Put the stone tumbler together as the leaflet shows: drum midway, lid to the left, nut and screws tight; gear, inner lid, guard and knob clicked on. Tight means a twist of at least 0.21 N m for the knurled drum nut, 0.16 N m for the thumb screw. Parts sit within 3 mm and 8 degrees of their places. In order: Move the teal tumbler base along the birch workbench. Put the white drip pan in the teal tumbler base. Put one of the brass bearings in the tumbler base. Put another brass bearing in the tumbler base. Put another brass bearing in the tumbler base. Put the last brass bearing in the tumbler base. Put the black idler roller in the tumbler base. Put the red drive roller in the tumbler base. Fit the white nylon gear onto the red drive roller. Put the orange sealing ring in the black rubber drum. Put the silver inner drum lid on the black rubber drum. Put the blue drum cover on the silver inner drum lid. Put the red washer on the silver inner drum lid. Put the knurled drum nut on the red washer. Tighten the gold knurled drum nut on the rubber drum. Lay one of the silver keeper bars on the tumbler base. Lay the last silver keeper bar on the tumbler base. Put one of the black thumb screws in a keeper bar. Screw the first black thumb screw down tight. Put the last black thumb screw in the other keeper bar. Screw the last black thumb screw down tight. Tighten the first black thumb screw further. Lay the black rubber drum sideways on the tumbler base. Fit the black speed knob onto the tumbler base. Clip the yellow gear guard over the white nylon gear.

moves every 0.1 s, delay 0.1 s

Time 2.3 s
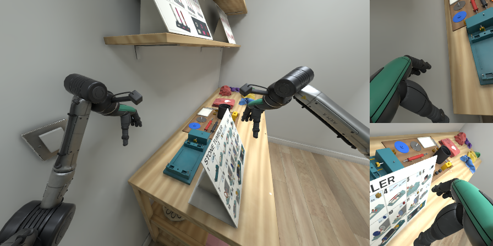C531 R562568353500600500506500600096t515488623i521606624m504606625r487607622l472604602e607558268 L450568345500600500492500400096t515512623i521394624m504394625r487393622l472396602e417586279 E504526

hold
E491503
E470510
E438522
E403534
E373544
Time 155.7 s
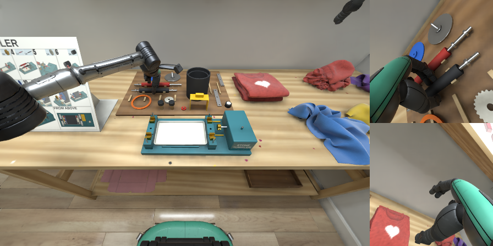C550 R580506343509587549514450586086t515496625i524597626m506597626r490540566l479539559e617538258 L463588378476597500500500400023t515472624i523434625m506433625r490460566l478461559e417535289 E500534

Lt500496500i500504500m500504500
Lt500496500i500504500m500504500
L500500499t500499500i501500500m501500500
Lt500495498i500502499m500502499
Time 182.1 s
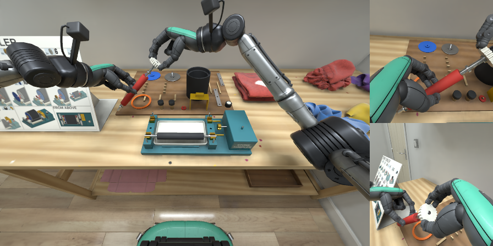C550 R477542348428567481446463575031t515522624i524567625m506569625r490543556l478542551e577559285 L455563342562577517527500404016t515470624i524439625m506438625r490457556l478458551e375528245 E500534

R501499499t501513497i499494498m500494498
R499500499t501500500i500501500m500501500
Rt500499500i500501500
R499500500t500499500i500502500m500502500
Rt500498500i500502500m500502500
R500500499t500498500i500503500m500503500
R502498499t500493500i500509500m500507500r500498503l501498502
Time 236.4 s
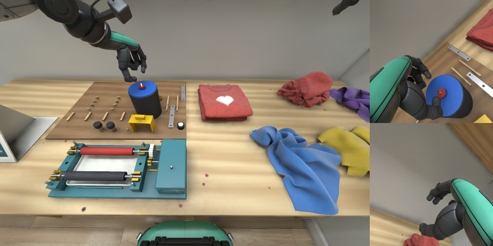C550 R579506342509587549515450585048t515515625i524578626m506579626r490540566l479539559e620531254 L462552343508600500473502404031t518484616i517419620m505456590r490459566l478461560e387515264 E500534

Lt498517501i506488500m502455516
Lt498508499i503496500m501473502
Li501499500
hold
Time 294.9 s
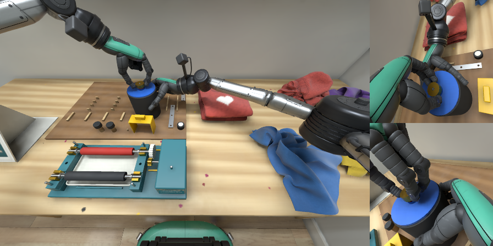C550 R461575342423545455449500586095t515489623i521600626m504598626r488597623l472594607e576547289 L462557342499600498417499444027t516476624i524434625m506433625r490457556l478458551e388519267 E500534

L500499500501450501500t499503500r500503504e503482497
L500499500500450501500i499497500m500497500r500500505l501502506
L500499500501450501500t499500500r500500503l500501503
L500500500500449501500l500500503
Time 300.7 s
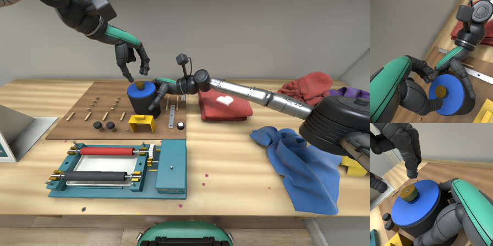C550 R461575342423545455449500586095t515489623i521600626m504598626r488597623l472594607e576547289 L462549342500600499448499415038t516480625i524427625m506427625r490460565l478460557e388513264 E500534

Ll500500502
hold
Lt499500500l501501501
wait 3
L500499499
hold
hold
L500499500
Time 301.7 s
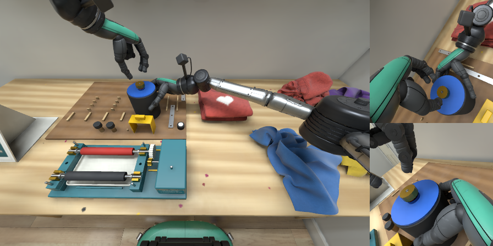C550 R461575342423545455449500586095t515489623i521600626m504598626r488597623l472594607e576547289 L462547342500600499448499415038t515480625i524427625m506427625r490460566l479461559e388512264 E500534

Rm499479499r501496500
hold
R500499499 L497496499501498500500
R500497499 L490491499503496499500
R500493499t498539501m500479499r501495500 L482484499506492499500
R499487499 L474477499508489498500
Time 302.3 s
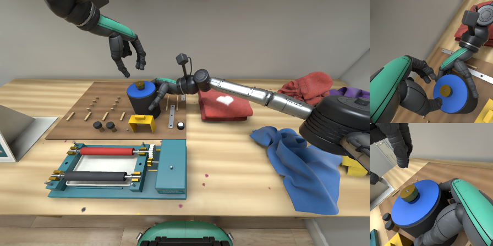C550 R461575342423545455449500586095t515489623i521600626m503598626r488597623l472594607e576547289 L459545342500600502451502413038t515480625i524427625m506427625r490460566l479461559e387512262 E500534

R497480502500503500500 L469472498510487498500
R493477507500507500500r501493501 L467470498511486498500e486499475
R488477511500512500500 L468471498511485499500
R483480514500515500500 L468471499511485499500
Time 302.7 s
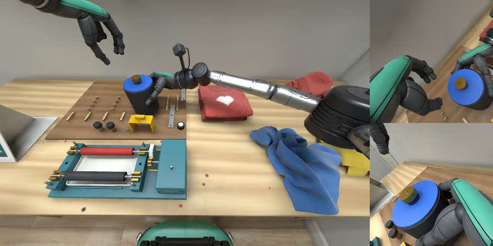C550 R459569344421546459455500589095t512489623i521600626m503598626r488598622l472594607e576542289 L447534342502599516468516406038t515480625i524427625m506427625r490460566l479461559e381512254 E500534

R483486515501516501500 L468472499510486499500
R486496512501513501500 L468471499510486498500
R492505508500508500500t503539501r500493501 L468471499511486498500
R498510504500504500500 L469471499511486499500
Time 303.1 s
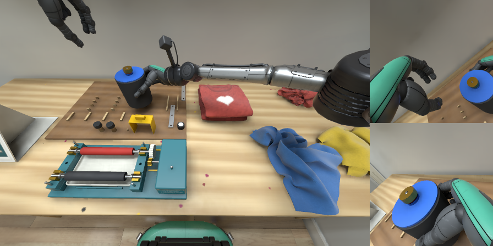C550 R452566350414545476473500596095t512489623i521600626m503598626r488597622l472594607e570527292 L432520343499595532491532406038t515480625i524427625m506427625r490460566l479461559e377514245 E500534

R501510501 L469472499511486499500
L469472499510485499500
L472474498509487499500
Rt504540501 L478479498508490499500
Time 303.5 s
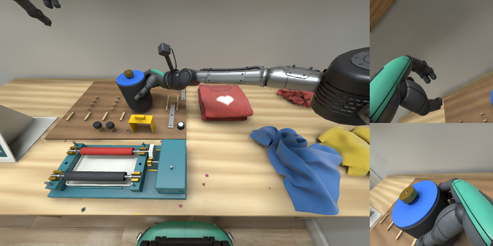C550 R452569351414545477475500597095t512489623i521600626m503598626r487597622l472594607e569528292 L421510343494590544508544410038t515480625i524427625m506427625r490460566l479461559e375516242 E500534

L486487499505494499500
L494494499502497500500
hold
hold
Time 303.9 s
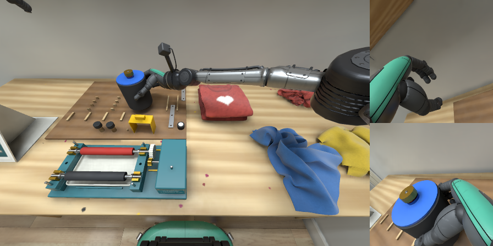C550 R452569351414545477475500597095t514489623i521600626m503598626r487597622l472594607e569528292 L416506343491587548515549414038t515480625i524427625m506427625r490460566l479461559e375516240 E500534

hold
R500498499
hold
L502499499
hold
L501499499
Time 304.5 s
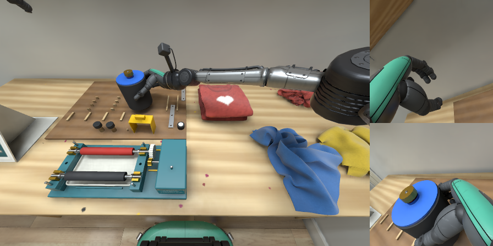C550 R452569351414545477475500597095t514489623i521600626m503598626r487597622l472594607e569528292 L416506343491587548515549414038t515480625i524427625m506427625r490460566l479461559e375516240 E500534

hold
Rt504540501r500494501
hold
R500501499499499502500
R501505500498499504500
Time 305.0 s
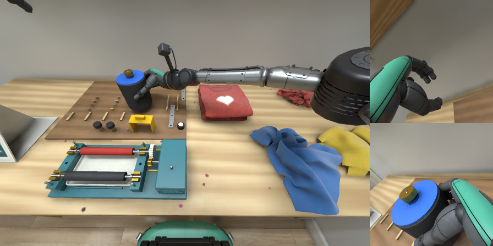C550 R452569351413545477474500597095t515489623i520600626m503598626r487597623l472594607e569530292 L416506343491587548515549414038t515480625i524427625m506427625r490460566l479461559e375516240 E500534

R502511500
R501512500499500502500
R500510499
R500506499
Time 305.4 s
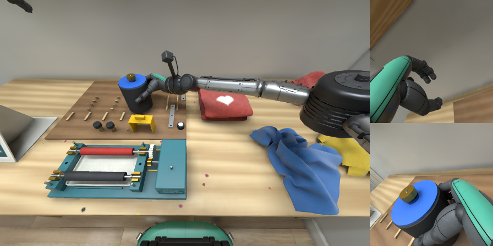C550 R452574351412541476474501596095t515489623i520600626m503598626r487597623l472594607e570537292 L416506343491587548515549414038t515480625i524427625m506427625r490460566l479461559e375516240 E500534

hold
hold
hold
R500501499500500500500t501531503i499478503m501485500r500496500
Rt500510502i500493502m500495500r500499500
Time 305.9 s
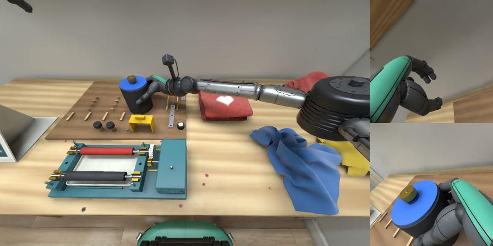C550 R452575351412541476474501596095t515489623i521600626m503598626r487597623l472594607e570539292 L416506343491587548515549414038t515480625i524427625m506427625r490460566l479461559e375516240 E500534

Rt500499500i500501500m500501500r500501500
Rm500501500r500501500l500501499
Rt501500500i500499500m500502500r500502500l500502499
Rt501500500i500499500m500503500r500503500l500503499
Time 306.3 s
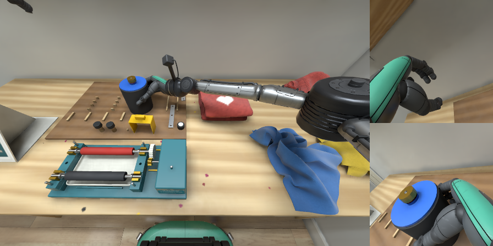C550 R452575351412541476474500596096t515485622i521603625m503599626r487598623l472594607e570539292 L416506343491587548515549414038t515480625i524427625m506427625r490460566l479461559e375516241 E500534

Rt501498500i500503499m500506500r500507500l499507497
Rt500494496i500512493m500511496r500513496l499516491
Rt500492495i499511492m501511495r500512495
Rt500495496i500509494m501508496r500508496
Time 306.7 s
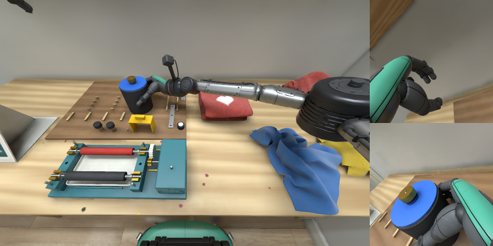C550 R452575351412541476474501596096t515480620i521608623m503606625r487606622l472602604e570539292 L416506343491587548515549414038t515480625i524427625m506427625r490460566l479461559e375516241 E500534

R503498501t500498497i500502499r500504498l500504497
R510495503t500497498i500499502
R521489506t500496498
R532484508t500502501
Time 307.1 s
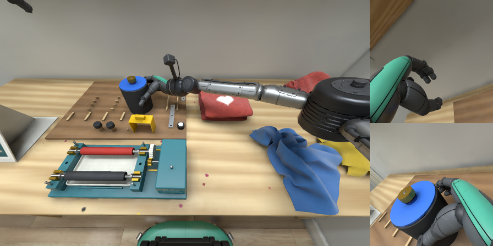C550 R455574351412541476474501596096t515473616i521615619m504614621r487614617l472611598e573540291 L416506343491587548515549414038t515480625i524427625m506427625r490460566l479461559e375516241 E500534

R538482508501499499500t502505503e527499492
R540484507502497498500t502506504e527501490
R538489501506493496500t502504502e524506489
R537495495509489494500t499502501e522509488
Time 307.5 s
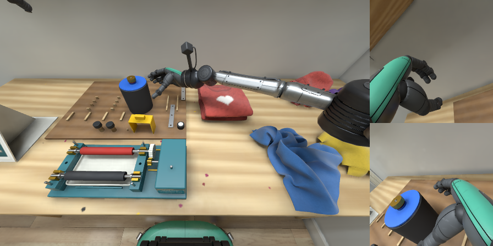C550 R470567355414544475472499596096t517478618i521614620m504614621r487615617l472611597e584540287 L416506343491587548515549414038t515480625i524427625m506427625r490460566l479461559e375516240 E500534

R535500490511486492500e520509489
R535501489511486491500
R534501489512486491500
R534500489512485491500
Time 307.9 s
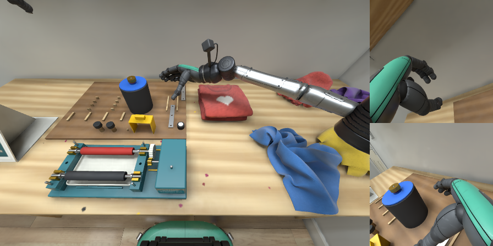C550 R485568351424557468454489588096t515479619i521614620m504614621r487615617l472611597e592542283 L416506343491587548515549414038t515480625i524427625m506427625r490460566l479461559e375516241 E500534

R534501488512485491500
R534501489512485491500
R534501489511486490500e513494492
R534501488511486490500e513492492
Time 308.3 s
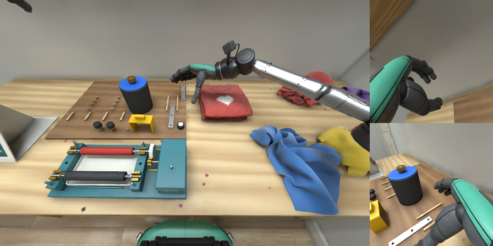C550 R499569346439571465436482574096t515479619i521614620m504614621r487615617l472611597e597542279 L416506343491587548514549414038t515480625i524427625m506427625r490460566l479461559e375516241 E500534

R534500488512486491500e513493491
R534501488512485491500e512495491
R534501488512485491500e511494491 Le500497497
R534502488511486490500
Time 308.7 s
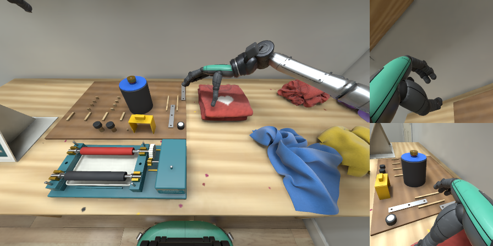C550 R512570342454583467422480559096t515479619i521614620m504614621r487615617l472611597e602540276 L416506343491587548515549414038t515480625i524427625m506427625r490460566l479461559e375516241 E500534

R534501488511486491500
R534502487511486491500
R534502487512486491500
R534501487512486490500
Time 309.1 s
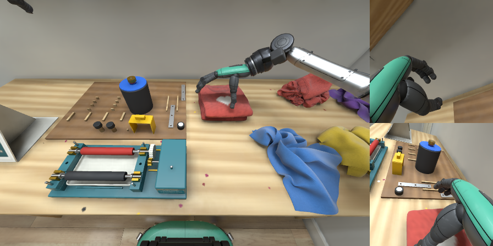C550 R529572337473593476409483537096t515479619i521614620m504614621r487615617l472611597e608538270 L416506344491587548515549414038t515480625i524427625m506427625r490460566l479461559e375515240 E500534

R534502487511485490500
R534502487511485491500e512492486
R534502487511486491500
R533502487511487491500
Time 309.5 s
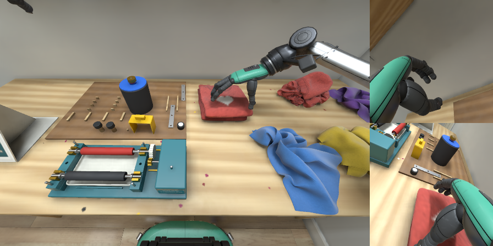C550 R542573333487598486402490518096t515479619i521614620m504614621r487615617l472611597e612537266 L416506343491587548515549414038t515480625i524427625m506427625r490460566l479461559e375515240 E500534

R527502489509489492500
R520502493507491494500
R511500496
hold
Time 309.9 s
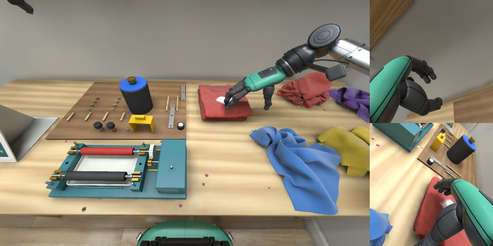C550 R554574329500600500400500500096t515479619i521614620m504614621r487615617l472611597e617535259 L416506344491587548515549414038t515480625i524427625m506427625r490460566l479461559e375515240 E500534

hold
hold
R500500500
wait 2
R500500501
hold
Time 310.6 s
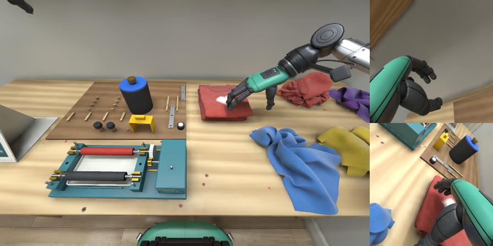C550 R554574329500600500400500500096t515479619i521614620m504614621r487615617l472611597e616535259 L416506344491587548515549414038t515480625i524427625m506427625r490460566l479461559e375515240 E500534

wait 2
Rt500501500m500499500
Rt500502501i499498501m500485501r500492502l500499501
Rt500505503i497495503m500454492r500459500l501479509
Rt500506503i495493503m501436465r502432475l505445503
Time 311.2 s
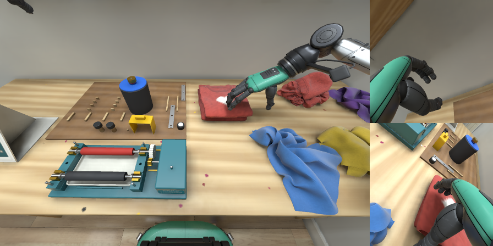C550 R554574330500600500400500500096t515480619i521613620m504609622r487612618l472611598e616535259 L416506344491587548515549414038t515480625i524427625m506427625r490460566l479461559e375515240 E500534

Rt500506503i496494503m502453457r503442454l507433474
Rm502479465r502472452l505456454
Rr501494474l502485464
Rl500500486
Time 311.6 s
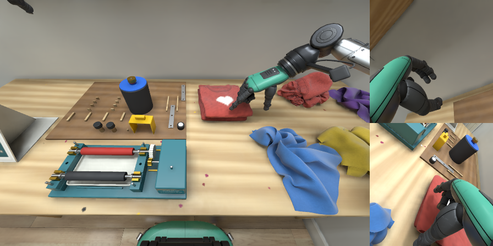C550 R554574330500600500400500500074t515487623i516606623m506545580r490541576l478539577e616535259 L416506344491587548515549414038t515480625i524427625m506427625r490460566l479461559e375515240 E500534

Rr500500498l501500496
Rr500500499 B500501500
B500506500
Rl500500498 B500516500
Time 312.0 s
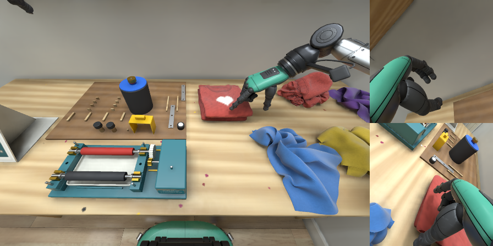C550 R554574330500600500400500500072t515488623i516606624m506543575r490540566l479539561e616535259 L416506344491587548514549414038t515480625i524427625m506427625r490460566l479461559e374515240 E500534

B500528500
B500539499
B501548499
B501555499
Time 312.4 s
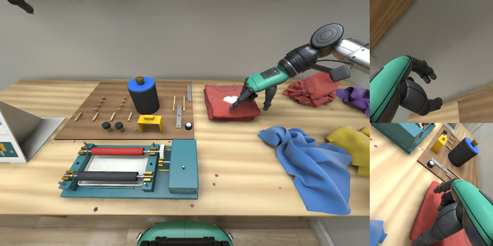C550 R554574330499600500400499500072t515488623i516606624m506543575r490540566l479539559e613535259 L416506344491587548514549414038t515480625i524427625m506427625r490460566l479461559e372515240 E500534

B500560500
B500563499
B501565499
R500499499 B501563499
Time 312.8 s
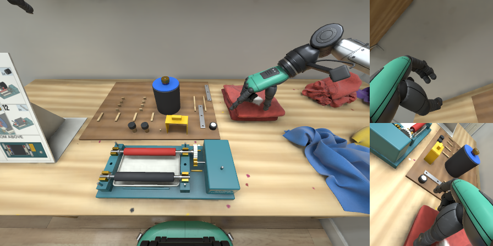C550 R554574330500600500400500500072t515488623i516606624m506543575r490540566l479539559e613535260 L416506344491587548515549414038t515480625i524427625m506427625r490460566l479461559e372515240 E500534

B500560500
B500554499
B500547499
B500537500
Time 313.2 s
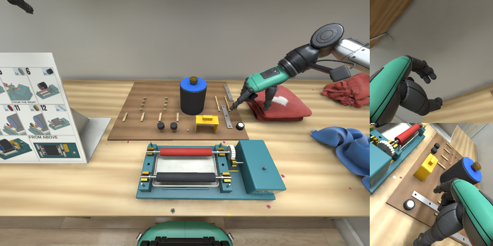C550 R555574329500600500400500500072t515488623i516606624m506543575r490540566l479539559e617535259 L416506344491587548515549414038t515480625i524427625m506427625r490460566l479461559e375515240 E500534

B500526500
B500515500
hold
hold
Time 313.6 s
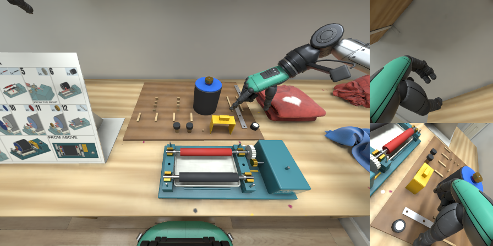C550 R555574329500600500400500500072t515488623i516606624m506543575r490540566l479539559e617535259 L416506344491587548515549414038t515480625i524427625m506427625r490460566l479461559e375515240 E500534

hold
hold
hold
hold
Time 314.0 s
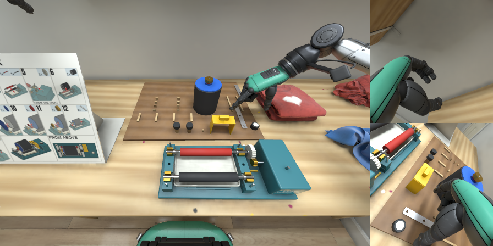C550 R555574329500600500400500500072t515488623i516606624m506543575r490540566l479539559e616535259 L416506344491587548515549414038t515480625i524427625m506427625r490460566l479461559e375515240 E500534

hold
hold
hold
R499503507t500509502i500491502
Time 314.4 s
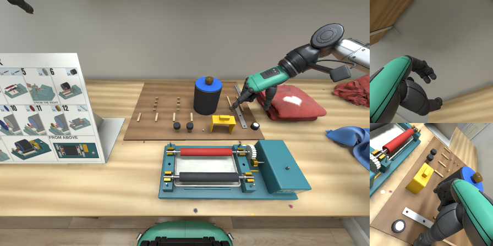C550 R555574329500600500400500500072t515488623i516606624m506543575r490540566l479539559e616535259 L416506344491587548514549414038t515480625i524427625m506427625r490460566l479461559e375515240 E500534

R499508514t500514502i500485502
R499515517t500515499i500484497
R499519516501500500500t500511495i500488492
R499517510t500509490i500489485
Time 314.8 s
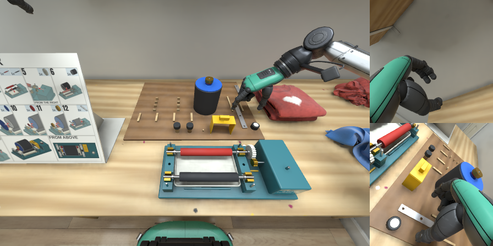C550 R554577334500600499400500500051t515501625i516590625m506543575r490540566l479539559e614537263 L416506344491587548515549414038t515480625i524427625m506427625r490460566l479461559e375515240 E500534

R499513504t500511484i500490486
R500507500t501510487i501490491
Rt501512492i501490497
Rt501510498i501495500
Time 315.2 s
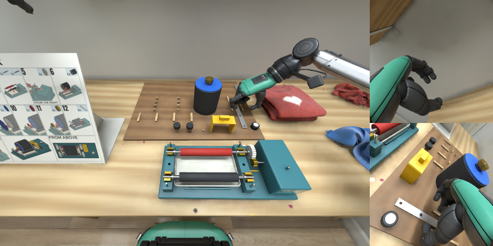C550 R554583336500600500400500500029t516515609i516575608m506543575r490540566l479539559e613539264 L416506344491587548515549414038t515480625i524427625m506427625r490460566l479461559e375515240 E500534

Rt500504499i500496500
hold
Rt500499500i500499500
Rt500501500
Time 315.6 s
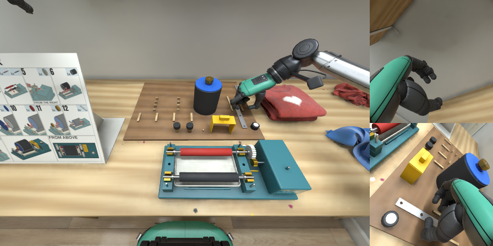C550 R554583336500600500400500500018t517523606i517569608m506543575r490540566l479539559e613539264 L416506344491587548515549414038t515480625i524427625m506427625r490460566l479461559e375515240 E500534

Rt500500499i500498500
Rt500504499i501495498m500500498r500500498l500501499
R500502500t500502500i500501500m500500499r501500500l501500500
R500507501500499499500
R499514501i499503501m500500501r500500501l500500501
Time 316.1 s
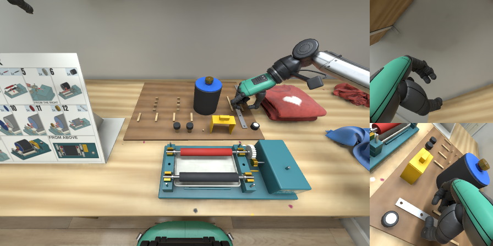C550 R554583336500600500400500500015t517526606i517567607m507543573r490540566l479539559e613539264 L416506344491587548515549414038t515480625i524427625m506427625r490460566l479461559e375515240 E500534

R499519501
R500521500
R500519500
R500514500
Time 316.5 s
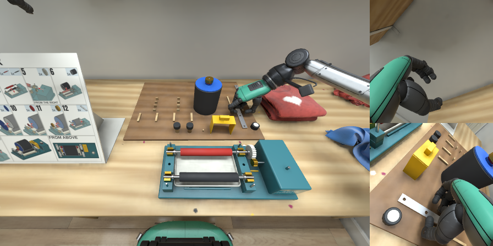C550 R554590337500600500400500499015t517526606i517569608m507543574r490540566l478539560e612541264 L416506344491587548515549414038t515480625i524427625m506427625r490460566l479461559e375515240 E500534

R499509500
R500505500t501505500i501495500
hold
R501504499
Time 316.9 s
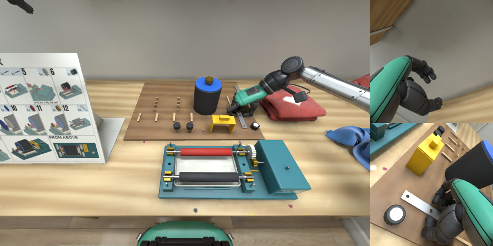C550 R554594337500600500400500499012t517528606i518566607m507543574r490540566l478539560e612543265 L416506344491587548515549414038t515480625i524427625m506427625r490460566l479461559e375515240 E500534

Ri500496501
Ri500496501
Rt500502501i500496501
Rt500503500i500496501
Rt500499500i500498501
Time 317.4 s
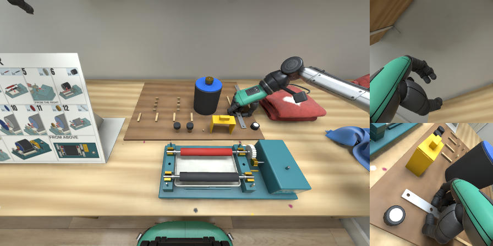C550 R553594337500600501400500499007t517531606i518562607m507543574r490540566l478539560e612543265 L416506344491587548515549414038t515480625i524427625m506427625r490460566l479461559e375515240 E500534

Rt500501499i500499499m500500499r500500499l501500499
Rt501503498i501497498m500500497r500500497l501500497
hold
Ri500497500m500500497r500500497l501500497
Rt500502500m500500497r500500497
